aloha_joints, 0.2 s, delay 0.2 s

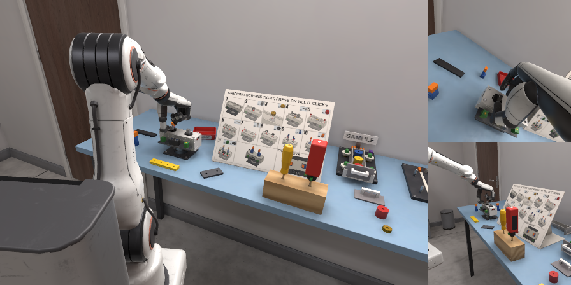R joints -7 3 110 -42 38 43, 660 28 926, 9 2 -100, 92 -38 8, 21, tips 24 36 155, 24 97 157, 9 62 105, -14 57 94, -30 55 85. Torso joints 357. Base. Camera -353 -218 1391, 89 6 -46, 8 -100 2
[-0.121, 0.044, 1.926, -0.737, 0.661, 0.743, 0.16, 0.024, 0.036, 0.155, 0.024, 0.097, 0.157, 0.009, 0.062, 0.105, -0.014, 0.057, 0.094, -0.030, 0.055, 0.085, 0.357, 0.000, 0.000, 0.000]

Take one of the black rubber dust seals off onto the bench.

[-0.122, 0.056, 1.948, -0.759, 0.628, 0.789, 0.16, 0.024, 0.037, 0.155, 0.024, 0.096, 0.156, 0.008, 0.061, 0.105, -0.014, 0.057, 0.094, -0.030, 0.055, 0.084, 0.357, 0.000, 0.000, 0.000]
